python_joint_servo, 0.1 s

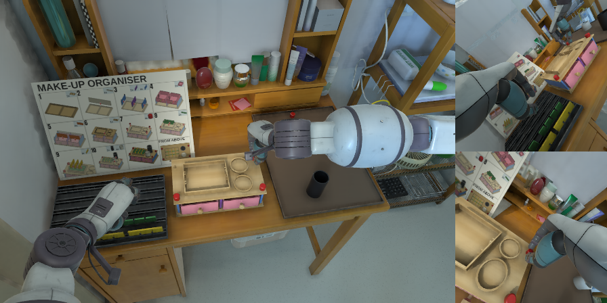R joints 66 14 -79 90 17 -85 83, 698 121 852, 4 0 -100, 99 -15 4, 2, tips 21 44 153, 24 77 155, 9 56 78. L joints 21 72 -28 91 128 -26 -79, 647 506 892, 40 -13 -91, -66 65 -38, 20, tips 21 -38 153, 29 -78 155, 5 -78 154. Torso joints 545. Base. Camera 223 442 1605, 55 -26 -79, -39 -92 4
right.servo_j([1.156, 0.247, -1.383, 1.572, 0.290, -1.477, 1.443])
right.gripper.move(0.002)
right.move_thumb(0.021, 0.044, 0.153)
right.move_index(0.024, 0.077, 0.155)
right.move_middle(0.009, 0.056, 0.078)
left.servo_j([0.358, 1.253, -0.481, 1.585, 2.233, -0.449, -1.376])
left.gripper.move(0.020)
left.move_thumb(0.021, -0.038, 0.153)
left.move_index(0.029, -0.078, 0.155)
left.move_middle(0.005, -0.078, 0.154)
torso.move(0.545)
base.move(0.000, 0.000, 0.000)

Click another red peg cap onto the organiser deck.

right.servo_j([1.156, 0.247, -1.383, 1.570, 0.288, -1.476, 1.444])
right.gripper.move(0.000)
right.move_thumb(0.023, 0.057, 0.149)
right.move_index(0.026, 0.066, 0.152)
right.move_middle(0.009, 0.055, 0.079)
left.servo_j([0.359, 1.252, -0.482, 1.584, 2.232, -0.450, -1.375])
left.move_thumb(0.021, -0.037, 0.153)
left.move_index(0.029, -0.079, 0.155)
